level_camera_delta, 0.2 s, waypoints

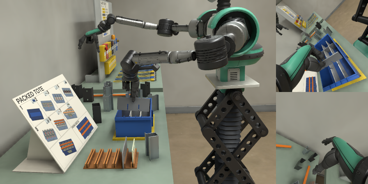R -302 175 1764, -20 98 3, -97 -21 14, 96, tips 15 -12 123, 23 106 124, 6 106 125, -10 40 66, -21 39 59. L -33 346 1224, -8 99 9, -6 8 -100, 0, tips 15 -41 123, 24 -52 125, 6 -52 125, -10 -43 56, -22 -42 51. Base. Camera 507, -1 25 97, 100 4 0

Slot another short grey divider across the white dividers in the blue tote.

R500500500t500500500i499500500m500500500r500500500l500500501 L503504500500500500500t505464479i495519490m499519488r500500500l500500500 B500500500
